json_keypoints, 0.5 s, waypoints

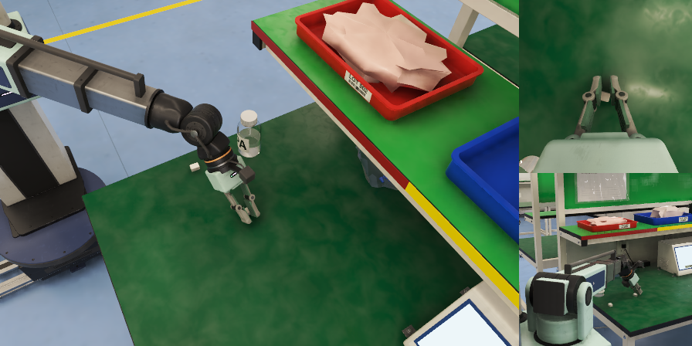R 686 486 25, 58 13 -80, 22 -98 0, 13. Base. Camera 1092 261 788, -51 32 -80, 52 86 1
{"arm": {"points": [615.9, 470.2, 121.1, 681.9, 502.6, 24.8, 689.3, 470.1, 24.7]}, "base": [0.0, 0.0, 0.000]}

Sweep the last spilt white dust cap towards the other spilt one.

{"arm": {"points": [536.5, 452.0, 122.0, 600.3, 483.5, 24.0, 607.7, 451.0, 24.0]}}
